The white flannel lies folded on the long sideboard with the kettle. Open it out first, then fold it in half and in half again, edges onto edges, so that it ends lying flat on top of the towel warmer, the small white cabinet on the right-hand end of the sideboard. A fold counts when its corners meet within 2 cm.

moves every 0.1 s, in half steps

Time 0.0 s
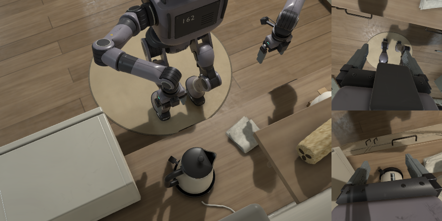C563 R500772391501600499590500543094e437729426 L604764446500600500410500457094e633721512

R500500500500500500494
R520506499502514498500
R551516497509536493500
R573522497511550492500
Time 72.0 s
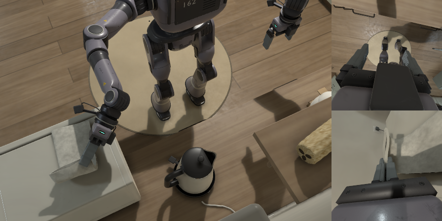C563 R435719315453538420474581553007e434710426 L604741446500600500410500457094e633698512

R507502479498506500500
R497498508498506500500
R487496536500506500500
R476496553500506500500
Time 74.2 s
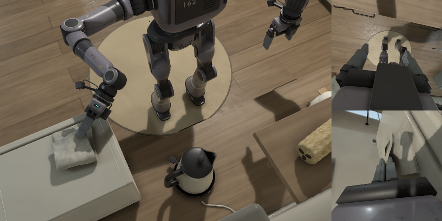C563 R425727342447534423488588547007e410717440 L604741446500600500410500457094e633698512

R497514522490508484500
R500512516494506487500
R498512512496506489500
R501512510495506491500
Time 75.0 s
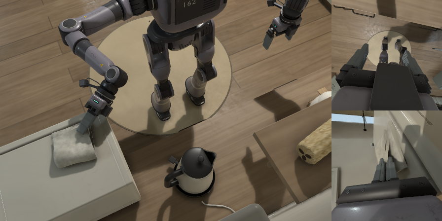C563 R425731346446535423502591541007e407720442 L604741446500600500410500457094e633698512

R500500500
hold
hold
R498488502500500512500
R495478503501500522500
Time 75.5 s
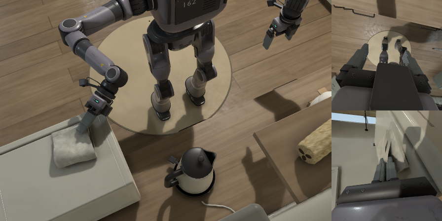C563 R425729347445532423496591541007e407720442 L604741446500600500410500457094e633698512

R495482507501502518500
R492492511501506508500
R490498513499508504500
R490500511500508502500
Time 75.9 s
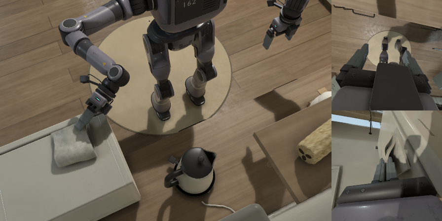C563 R423727349439529426492591542007e407720442 L604741446500600500410500457094e633698512

R495508507499504496500
R499512504497502490500
R500516500498500486500
R500514498498500486500
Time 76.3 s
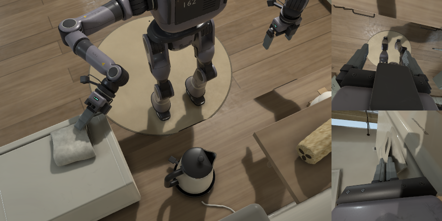C563 R423730349441533426500591541007e407720443 L604741446500600500410500457094e633698512

R498510500499500490500
hold
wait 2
R500498500500502500518
R500494500
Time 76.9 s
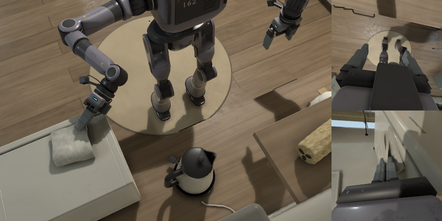C563 R423730349442534426502591540007e406721443 L604741446500600500410500457094e633698512

R500496500500500500500
hold
hold
hold
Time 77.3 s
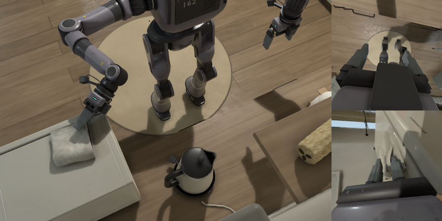C563 R422730349442534426502591540025e406721443 L604741446500600500410500457094e633698512

hold
hold
hold
R500500500500500500494
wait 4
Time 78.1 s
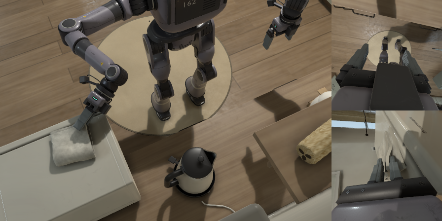C563 R423730349442534426502591540019e406721443 L604741446500600500410500457094e633698512

R500500500500500500494
hold
R500500500500500500495
hold
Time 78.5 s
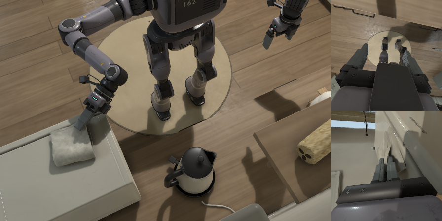C563 R422730349442534426502591540009e406721443 L604741446500600500410500457094e633698512

R500500500500500500497
hold
hold
R500494502501500506500
R499486504501500518500
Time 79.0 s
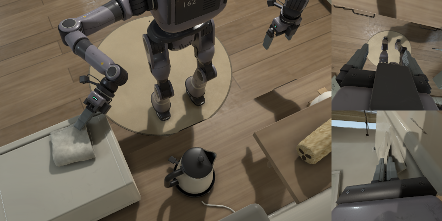C563 R422729350441532426499591541008e406721443 L604741446500600500410500457094e633698512

R499484506503500521500
R497490510502502512500
R496500512500504500500
R497510508499502492500
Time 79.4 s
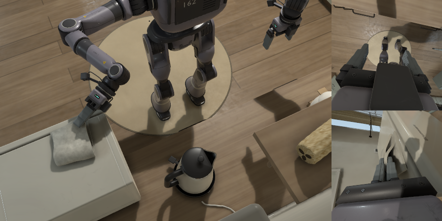C563 R422728352438529428495591542008e406720443 L604741446500600500410500457094e633698512

R500514502498500486500
R500516498498500486500
R500514500500502488500
hold
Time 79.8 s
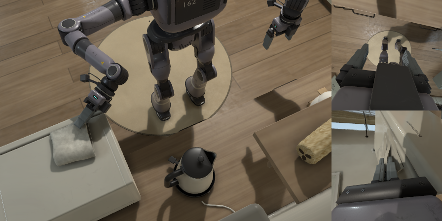C563 R422731352440534428503591541008e406721444 L604741446500600500410500457094e633698512

R500500500
hold
hold
R500496500500500500517e500492502
R500492500
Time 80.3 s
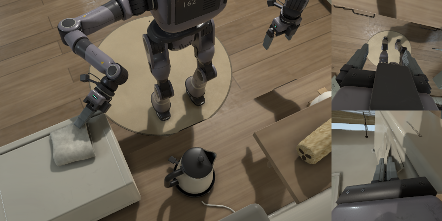C563 R422730352440534428503591541008e406721444 L604741446500600500410500457094e633698512

R500492500
R500496502500500500518
R503498510
R505498521
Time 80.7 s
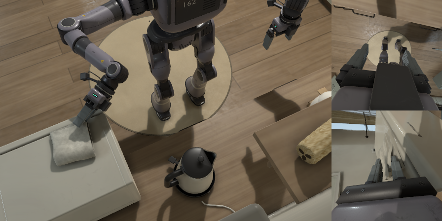C563 R422729353440534428503591541026e406720444 L604741446500600500410500457094e633698512

R508496527
R508496527
R506498527
R506498527500500500503
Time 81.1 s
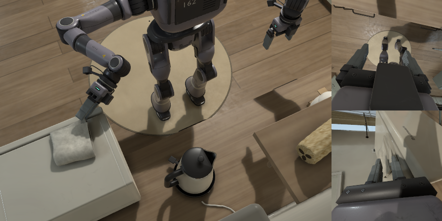C563 R424728359440534428503591541026e404722446 L604741446500600500410500457094e633698512

R506498527
R506494527502498500510
R505476521510492503500
R506456515521488509520
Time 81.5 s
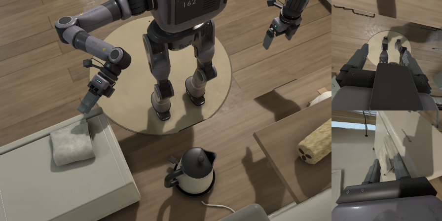C563 R425725364442536427500589545046e402723448 L604741446500600500410500457094e633698512

R507446507527484512500
R512446500528480514509
R516452490532478515500
R516456484534478517510
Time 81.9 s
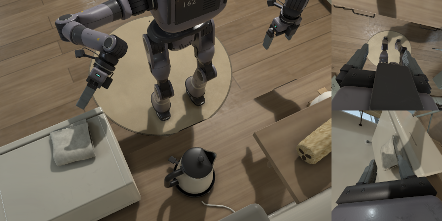C563 R428714363448547428483576562065e404718446 L604741446500600500410500457094e633698512

R519456479534476517500e529452482
R519460481532478515500
R514474488521486509500
hold
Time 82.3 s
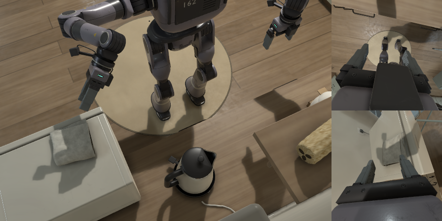C563 R431708360453556432469561572065e410709443 L604741446500600500410500457094e633698512

R498500498
hold
R498502498502500502493
R492520487519502505500
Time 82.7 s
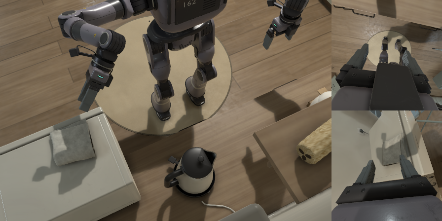C563 R431708360452557433468560573065e410709443 L604741446500600500410500457094e633698512

R481540475538504506500
R476550468547504507494
R476548468547502507500
R480546473544502506494
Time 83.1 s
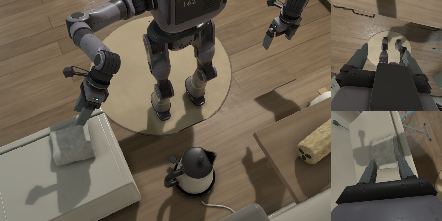C563 R426718353448573456468531590048e419705436 L604741446500600500410500457094e633698512

R483544477538502506500
R488544484522502503500
R493542493
R496526499500500500500
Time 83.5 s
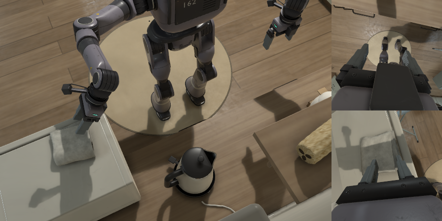C563 R423727351446578468469517593048e426706432 L604741446500600500410500457094e633698512

R498508500
R502500498500500500497
R502500500500500500497
R500500500
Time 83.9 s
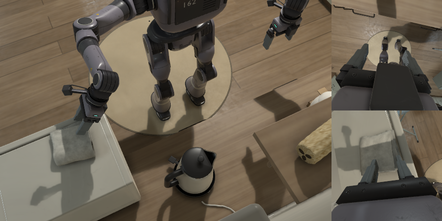C563 R424728350446578468469517593048e425706431 L604741446500600500410500457094e633698512

hold
hold
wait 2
R498508500
R498518500
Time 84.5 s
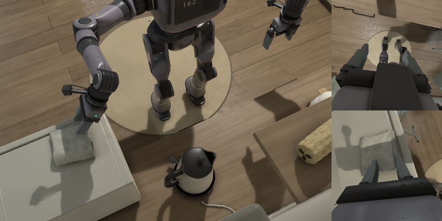C563 R423728350446578467469517593045e425707432 L604741446500600500410500457094e633698512

R496522501
R496520501e491502505
R496512499
R500504500500500500496
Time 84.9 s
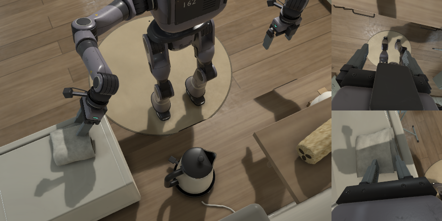C563 R423732350446578467468517593045e424708432 L604741446500600500410500457094e633698512

hold
hold
hold
R498500500500500500496
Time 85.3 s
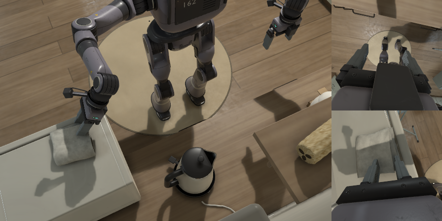C563 R423732351446578468469517593041e424708432 L604741446500600500410500457094e633698512

R498500500498500500500
R498500502496500499497
R499500506494500497500
R499502506494500497500
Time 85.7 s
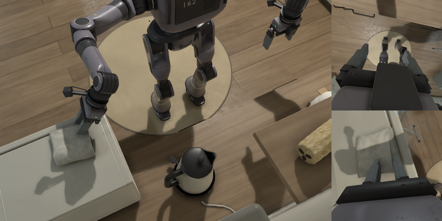C563 R423732351447577466469520593034e422708433 L604741446500600500410500457094e633698512

R497502506494500497500
R497500504496500499500
R500500502498500500500
hold
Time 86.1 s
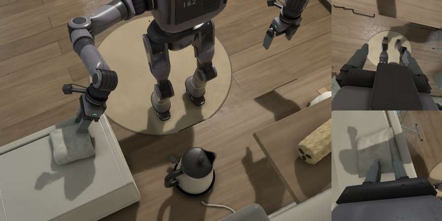C563 R422732352447577463469523592034e420709434 L604741446500600500410500457094e633698512

hold
R500494500
R500486500
R500480500
R500480498500500500528
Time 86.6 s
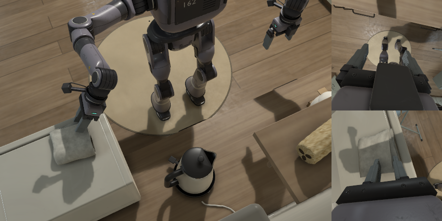C563 R422730352447577463469523592034e420708434 L604741446500600500410500457094e633698512

R504482486504500501500
R508484475508500503540
R511484467510500503540
R511484469510500503540
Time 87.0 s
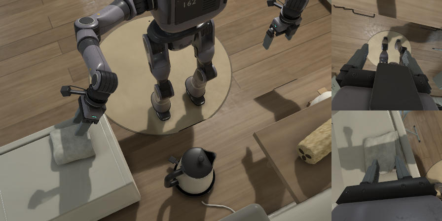C563 R424726347446578467469518593058e428705430 L604741446500600500410500457094e633698512

R507490481506500503532
R503496494
hold
hold
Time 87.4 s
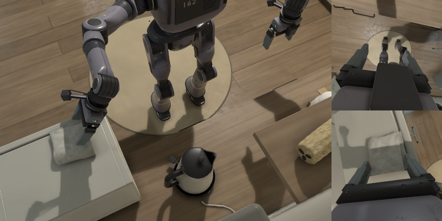C563 R424725345446578469469515594090e434704428 L604741446500600500410500457094e633698512

hold
hold
R482502510485498494500
R467506519471496490503
R462512523469496489500
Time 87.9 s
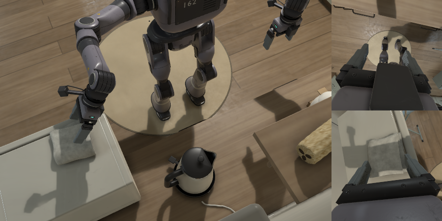C563 R421725347448576461468526591090e424706432 L604741446500600500410500457094e633698512

R473518516477496491500
R489524506489496494500
R498526500
R504518488500500500500
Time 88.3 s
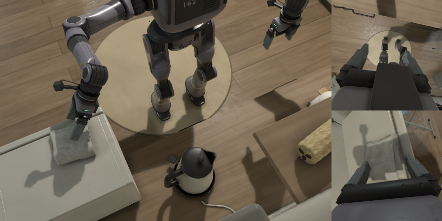C563 R418730349453573451467537587093e414712438 L604741446500600500410500457094e633698512

R509506477
R512500471
R513500470e531484480
R511500469e531484482
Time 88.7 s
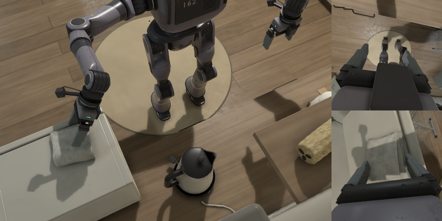C563 R420731344453574452467536587093e419710434 L604741446500600500410500457094e633698512

R511498469
R510500471
R510500471502500502500
R507506479515500506500
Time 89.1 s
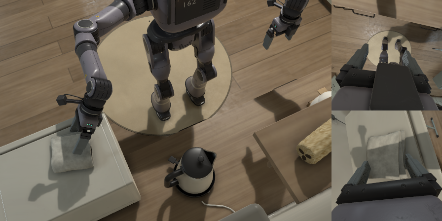C563 R422731337452574452467536587093e426708430 L604741446500600500410500457094e633698512

R506510487529500510495
R505508495523500509500
hold
hold
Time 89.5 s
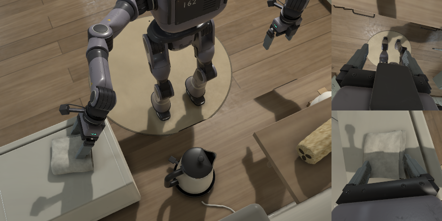C563 R423732336448577463465521591088e438708425 L604741446500600500410500457094e633698512

R496500501
hold
R500500500
hold
hold
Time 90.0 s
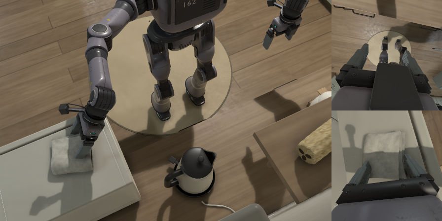C563 R423732336448577463466521591088e438708425 L604741446500600500410500457094e633698512

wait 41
R500500500500500500494
R500500502
R499500504498500500500
R497500506
R497502506
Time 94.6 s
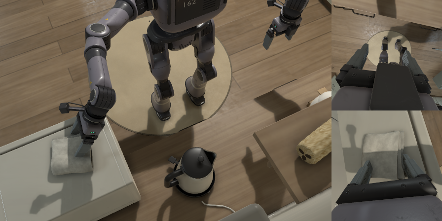C563 R423732336448577462466522591082e436708426 L604741446500600500410500457094e633698512

R497500504498500500500
hold
hold
hold
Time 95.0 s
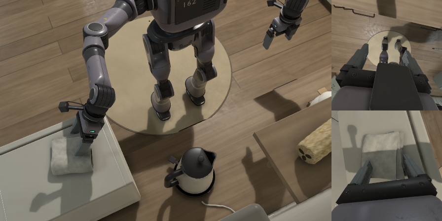C563 R422732337448576461466523591082e434708426 L604741446500600500410500457094e633698512

R497494506
R494486513
R494466515
R502450516500500500504
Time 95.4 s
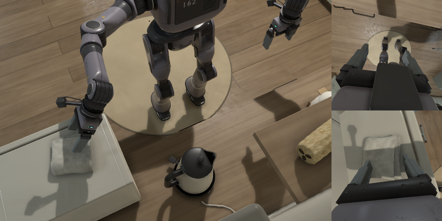C563 R421727339448576461466523591082e432707428 L604741446500600500410500457094e633698512

R515438524494500499500
R525436536486500502508
R530436545479500503500e455480534
R535438550479498503512e459482532
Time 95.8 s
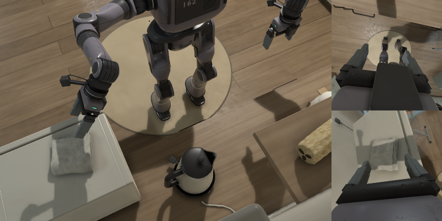C563 R427714347448571453465533588094e427702433 L604740446500600500410500457094e633698512

R539440552479498503500e467486530
R537442550480500501500
R522464531486500500500
R506486511
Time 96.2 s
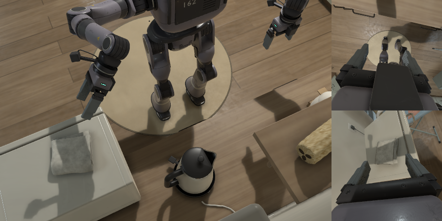C563 R433704356447564444464543583094e421700438 L604741446500600500410500457094e633698512

hold
hold
hold
hold
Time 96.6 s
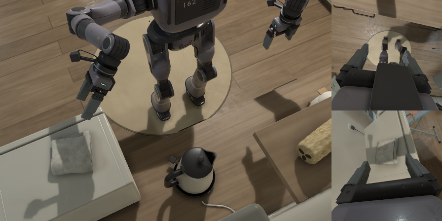C563 R433704356447564444464543583094e421700438 L604741446500600500410500457094e633698512

R491526480512508500494
R483550461523514497500
R479564450529518498500
R479562452527516498500
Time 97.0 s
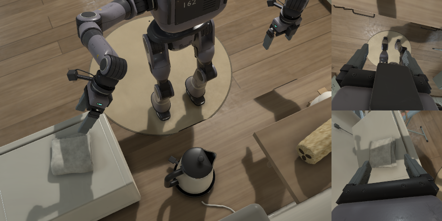C563 R429714348444573461473529592088e430700432 L604741446500600500410500457094e633698512

R480558461523514497494
R483554467519512497500
R489550478510508497494
R494544489504502501500
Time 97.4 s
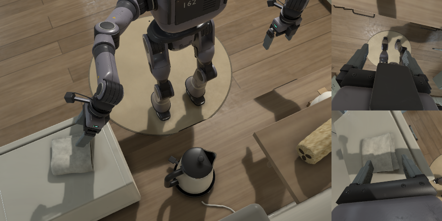C563 R426725342443578474481518596076e444704424 L604741446500600500410500457094e633698512

R494526499500500500494
hold
R502500500500500500494
hold
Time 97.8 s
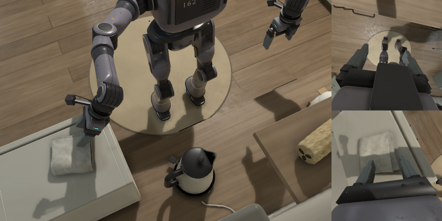C563 R426728342443578474481518596064e443705424 L604741446500600500410500457094e633698512

R500500500500500500494
R498500500
R498500500500500500494
hold
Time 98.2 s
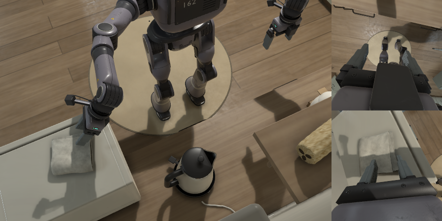C563 R426728342443578474481518596052e443705424 L604741446500600500410500457094e633698512

R500500500500500500494
hold
R500500500500500500494
hold
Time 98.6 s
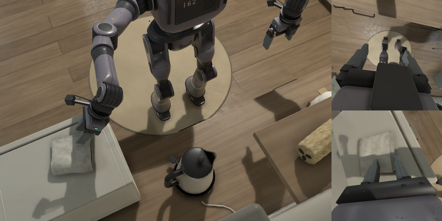C563 R426728342443578474481518596040e443705424 L604741446500600500410500457094e633698512

R502502500500500500495
R502510500
R500518502
R498522502
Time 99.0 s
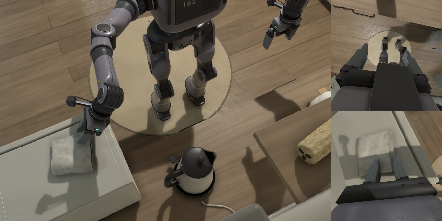C563 R426730342443578474481518596035e441706424 L604741446500600500410500457094e633698512

R500518502500500500495
R502510500
R502504500498500500496
R500500502496500499500
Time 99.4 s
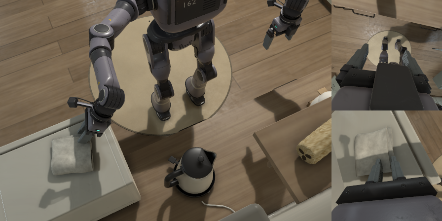C563 R426732342443577473481519596026e439707425 L604741446500600500410500457094e633698512

R497500506494500499496
R499500506492500499500e472494512
R499500506492500499495
R499500506490500497500
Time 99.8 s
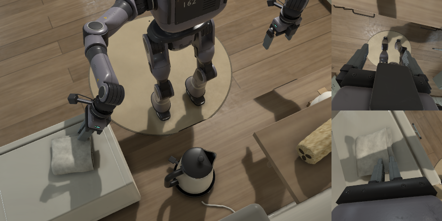C563 R426732344443576469481525595017e434707427 L604741446500600500410500457094e633698512

R497502506488500496500
R497500506486500496500
R499502506486500498500
R500502502490500499500
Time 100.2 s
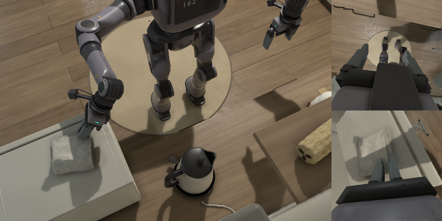C563 R426732345445574461481534592017e427708430 L604741446500600500410500457094e633698512

R500500500
hold
hold
R500490500
R500482500
